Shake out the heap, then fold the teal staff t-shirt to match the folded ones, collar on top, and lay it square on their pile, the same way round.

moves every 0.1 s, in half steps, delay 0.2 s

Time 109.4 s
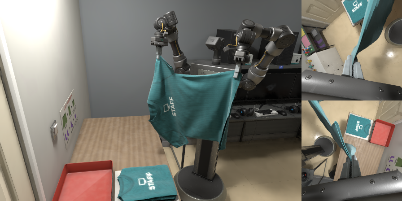C523 R512558580499597476420485442003e532513655 L614568512479593469551537578003e689517554

R496500502 L496500499 B500500435
B500500429
R500500500 B500500425
B500500421
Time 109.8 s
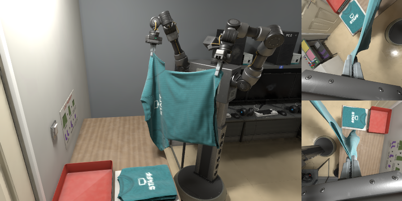C523 R502558605495597476411485457003e534513673 L589568519474593473564537567003e671517546

B500500419
L500498506 B500500420
L500498503500502500500 B500500420
B500500424
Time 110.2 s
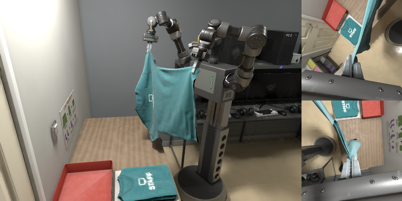C523 R495558637489597478403485479003e542513695 L559568533468593480578537550003e646517540

B500500426
B500500433
B500500440
B500500448
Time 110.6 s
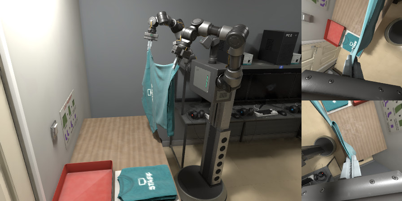C523 R495558669485597481401485501003e555513715 L534568553465593488588537531003e620517540

L504500498 B500500456
B500500465
R501498496 B500500475
B500500486
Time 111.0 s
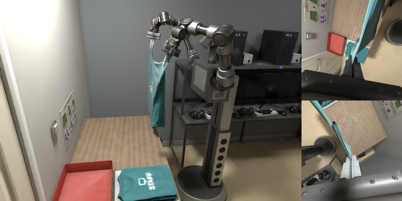C523 R500558690482597483402485516003e567513727 L521568569463593493591537517003e603517544

R500500494 L502500494
hold
hold
R501498498
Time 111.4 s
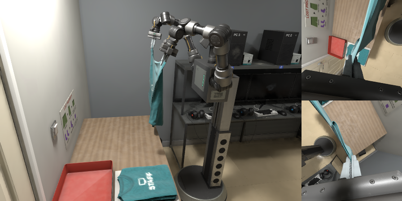C523 R501558694482597484403485520003e571513730 L518568573463593495592537514003e598517545

hold
L500498503
hold
hold
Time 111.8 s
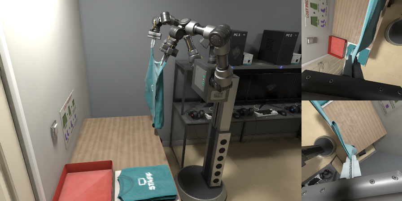C523 R501558693482597484403485520003e570513730 L519568572463593495592537514003e598517545

hold
hold
hold
hold
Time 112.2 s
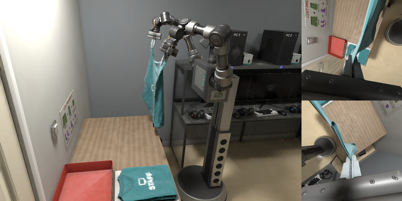C523 R501558693482597484403485519003e570513730 L519567572463593495592537514003e598517545

hold
hold
hold
hold
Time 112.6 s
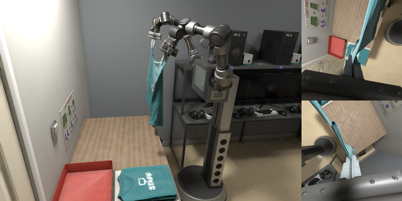C523 R501558693482597484403485519003e570513730 L519567572463593495592537514003e598517545

hold
hold
hold
hold
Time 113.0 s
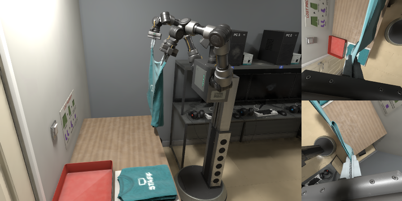C523 R501558693482597484403485519003e570513730 L519568572463593495592537514003e598517545

hold
hold
hold
hold
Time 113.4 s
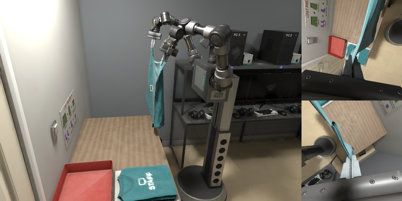C523 R501558693482597484403485519003e570513730 L519567572463593495592537514003e598517545

hold
hold
hold
hold
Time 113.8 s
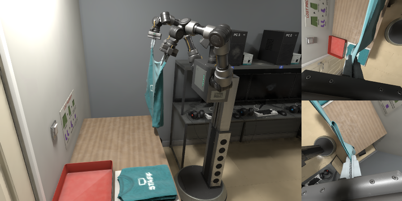C523 R501558693482597484403485519003e570513730 L519568572463593495592537514003e598517545

hold
hold
hold
hold
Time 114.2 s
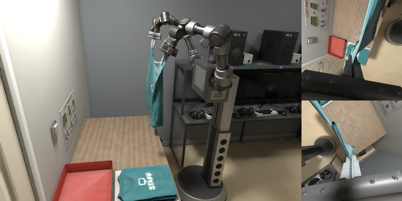C523 R501558693482597484403485519003e570513730 L519568572463593495592537514003e598517545

hold
hold
hold
hold
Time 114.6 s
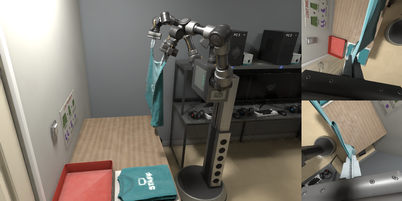C523 R501558693482597484403485519003e570513730 L519568572463593495592537514003e598517545

hold
hold
hold
hold
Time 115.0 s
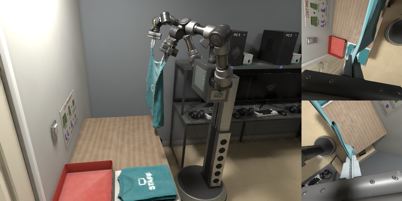C523 R501558693482597484403485519003e570513730 L519568572463593495592537514003e598517545

hold
hold
hold
hold
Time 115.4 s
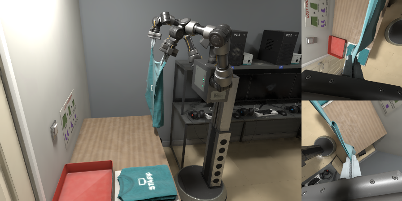C523 R501558693482597484403485519003e570513730 L519568572463593495592537514003e598517545

hold
hold
hold
hold
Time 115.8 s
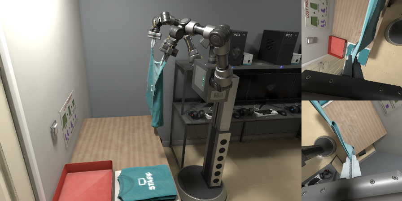C523 R501558693482597484403485519003e570513730 L519568572463593495592537514003e598517545

hold
hold
hold
R510500501 L513500500501498498500
R521500503 L529502504503496497500
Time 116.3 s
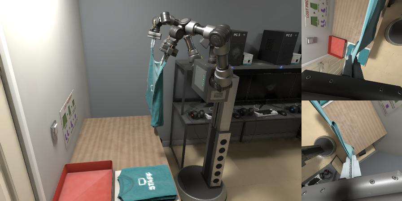C523 R501558693482597484403485519003e570513730 L519568572463593495592537514003e598517545

R536500502 L544504507503494497500
R547502504 L557508510502490494500
R554504504 L565512511504488493500e538492493
R553506506 L566516509505488491500e545492491
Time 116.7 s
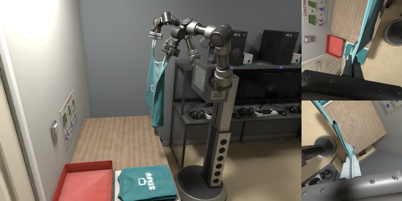C523 R504558693481597484403485520003e573513733 L523568573465593495592536517003e600517543

R550512506500498500500 L567524511506486490500e537500484
R546518505 L563532509506486490500
R537526503503498497500 L553542506506486490500
R528534501504496495500 L540552503506488487500
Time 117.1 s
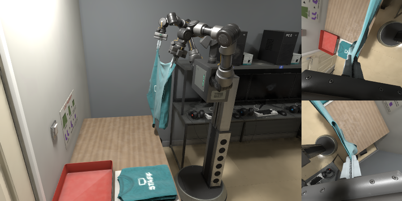C523 R515560694481597484403484519003e578514742 L537572575470595495592530527003e608516540

R520544499505496494500 L528560501505492488500
R513552500505496494500 L521564500503496490500
R513558503505496494500 L517566499502496491500
R515560505502498494500 L515566497502496491500
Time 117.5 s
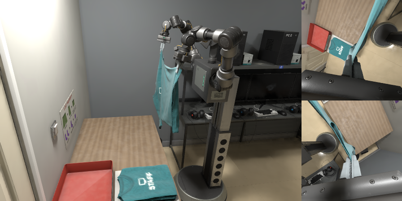C523 R522567695483598486402486516003e578516748 L546582576478597496591522535003e608519535

R511560502502498494500 L516568500502496494500
R507562501503496497500 L516568500502498494500
R507562498503496497500e477518514 L511566499502498494500
R507564498503498497500 L507568498502498494500
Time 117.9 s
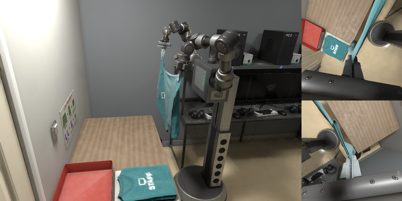C523 R524579695488599489402489514003e572521753 L549596575483598497591517538003e603525529

R504564501504498495500 L506570500501498496500
R503564503 L506572500501498496500
R505564504503498497500e457532513 L506570502501496496500
R505562504503498497500e455536512 L503566503501496496500
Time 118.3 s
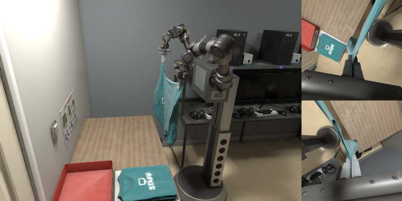C523 R526592695490599491401491512003e567525756 L551610575487599497591513539003e595530526

R503560503503498497500e462530507 L504560501501498496500
R503556503503498497500 L503556500503498497500
R503544500 L501544498503498497500
R503534500501498498500 L501532498e480512501
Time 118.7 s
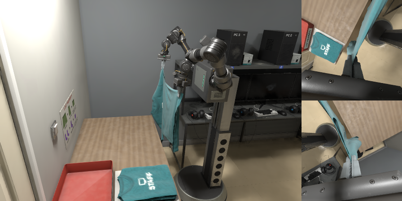C523 R526606696492599493401493510003e559531758 L552625576490599498591510541003e587536525

R503518500 L503518500
R502506501 L502504501
hold
hold
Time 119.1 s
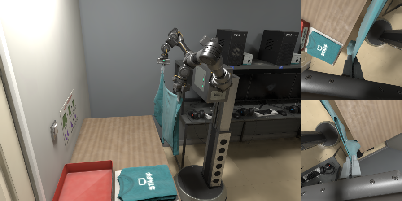C523 R526613696493600495401494509003e555534758 L552632575492600499590508542003e582539524

L500500500
hold
hold
R498498499 L498500499
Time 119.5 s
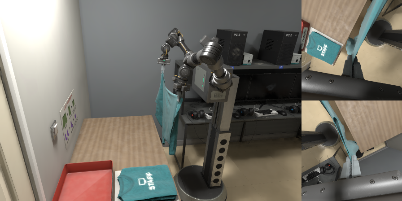C523 R526613696493600494401494509003e554534758 L552632576491600499590508542003e582539524

hold
hold
hold
hold
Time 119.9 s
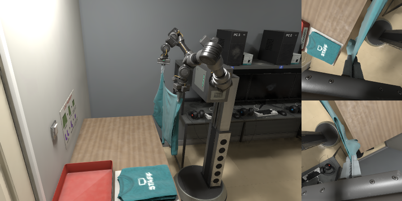C523 R526613696493600494401494509003e554534758 L552632575491600499590508542003e582539524

hold
hold
hold
hold
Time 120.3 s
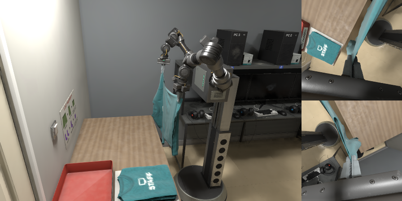C523 R526613696493600494401494509003e554534758 L552632575491600499590508542003e582539524

hold
hold
hold
hold
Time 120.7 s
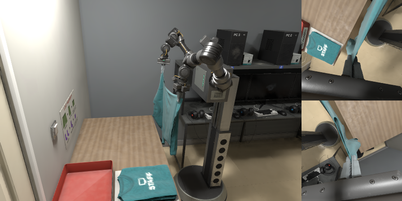C523 R526613696493600494401494509003e554534758 L552632575491600499590508542003e582539524

hold
hold
hold
hold
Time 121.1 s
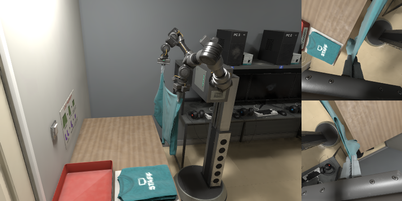C523 R526613696493600494401494509003e554534758 L552632575491600499590508542003e582539524

hold
hold
hold
hold
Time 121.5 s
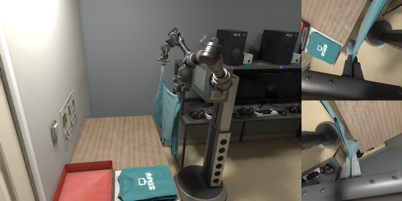C523 R526613696493600494401494509003e554534758 L552632575491600499590508542003e582539524

hold
hold
hold
hold
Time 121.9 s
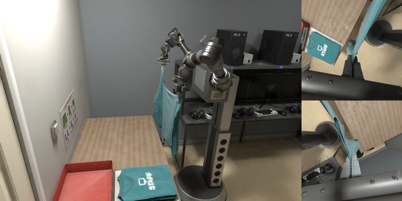C523 R526613696493600494401494509003e554534758 L552632575491600499590508542003e582539524

hold
hold
hold
hold
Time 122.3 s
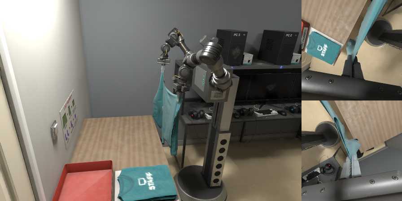C523 R526613696493600494401494509003e554534758 L552632575491600499590508542003e582539524

hold
hold
hold
hold
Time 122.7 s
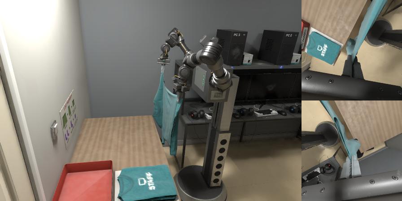C523 R526613696493600494401494509003e554534758 L552632575491600499590508542003e582539524

hold
hold
hold
hold
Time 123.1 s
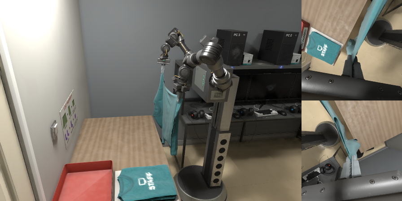C523 R526613696493600494401494509003e554534758 L552632575491600499590508542003e582539524

hold
R504504501501502496500 L506502502501500496500
R510510503502502491500 L513504503502500491500
R517518504503502487500 L520504504503500484500
R522522505505504485500 L524504502504500480500
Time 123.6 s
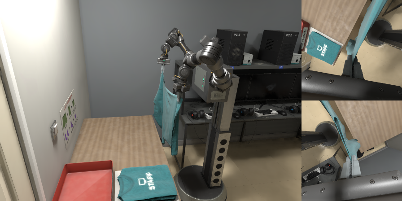C523 R526614696494600495401495509003e554534758 L552632576492600499590507542003e582539524

R524526505506506484500 L529504504504500477500
R526528507506506481500 L533506505504500477500
R529528506506504481500 L534506506504500477500
R528526508506504481500 L533504505505500476500
